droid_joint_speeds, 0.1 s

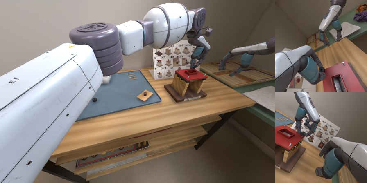R joints 138 89 -87 101 90 -61 7, 704 -590 166, 11 5 -99, 99 11 11, 45, tips 22 25 153, 29 90 155, 6 91 154. L joints 136 -14 -86 50 101 -61 -8, 783 -431 176, 0 0 -100, -31 95 0, 10, tips 22 -37 153, 23 -80 154, 8 -56 79. Torso joints 284. Camera 262 -9 405, 78 -8 -62, -11 -99 0

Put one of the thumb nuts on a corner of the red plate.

[0.00, 0.00, 0.00, 0.00, 0.00, 0.00, 0.00, 0.62, 0.000, 0.000, 0.000, 0.000, 0.000, 0.000, 0.000, 0.000, 0.000, 0.00, 0.00, 0.00, 0.00, 0.00, 0.00, 0.00, 1.00, 0.000, 0.000, 0.000, 0.000, 0.000, 0.000, 0.000, 0.000, 0.000, 0.000]
